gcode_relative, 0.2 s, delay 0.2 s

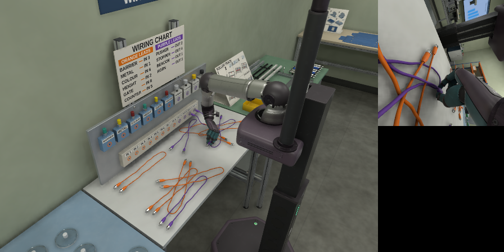R 430 -97 14, 4 58 -81, -97 21 10, 0, tips 14 41 124, 16 65 126, 6 44 72, -10 40 63, -21 39 57. Base. Camera -253 1022 1055, 49 -66 -58, -80 -59 0

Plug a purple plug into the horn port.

G91 G1 X-0.4 Y-0.3 Z5.9
M100 (thumb) 0.6 3.2 -2.7
M100 (index) 1.3 -3.6 -2.6
M100 (middle) 0.0 0.1 -2.7
M100 (ring) 0.1 -0.1 -2.6
